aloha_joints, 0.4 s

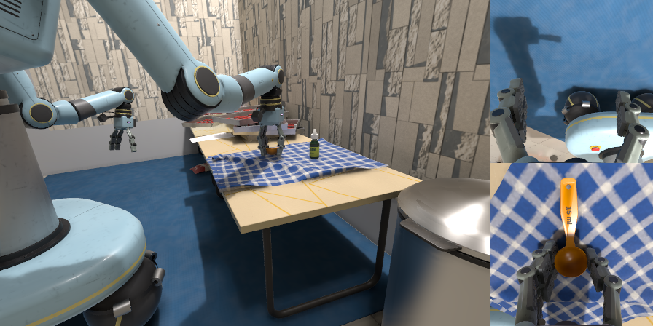R joints 37 23 83 23 -98 -3, 547 -401 352, 1 1 -100, 1 -100 -1, 36. L joints 32 0 91 0 -114 0, 466 241 332, -24 0 -97, 0 -100 0, 104. Torso joints 65. Camera -158 -704 582, 82 47 -32, 48 -88 -7
[0.554, 0.002, 1.589, 0.004, -1.986, 0.000, 1.00, 0.653, 0.401, 1.444, 0.398, -1.703, -0.057, 0.35, 0.065]

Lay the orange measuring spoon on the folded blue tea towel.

[0.554, 0.002, 1.588, 0.004, -1.986, 0.000, 1.00, 0.652, 0.395, 1.424, 0.391, -1.685, -0.063, 0.33, 0.065]
